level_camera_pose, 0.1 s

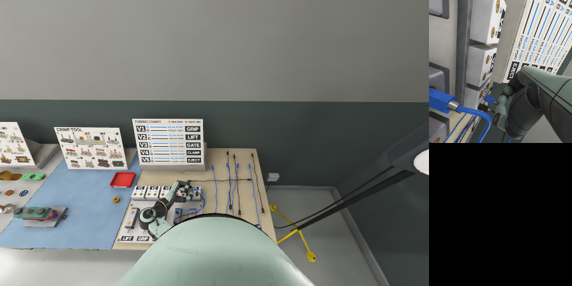R -119 794 340, 88 41 23, -25 0 97, 0, tips 22 46 130, 25 62 131, 8 54 75, -13 52 67. Base. Head 0 49. Camera 903, 0 75 66, 100 0 0
R470699335588541523475500597000t500500500i500500500m500500500r500500500 B500500500 E500500

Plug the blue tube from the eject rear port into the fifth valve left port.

R468699335588541523475500597000t503520488i504481486
